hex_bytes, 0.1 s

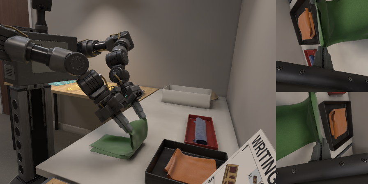R -22 271 608, 67 74 -12, 69 -67 -29, 3. L 31 262 721, 52 72 -46, -41 68 61, 2. Base. Camera 1161, 1 22 98, 100 -5 0

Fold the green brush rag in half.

80E7AF7C9800800800FFF8278417C3800800800FFC800800800
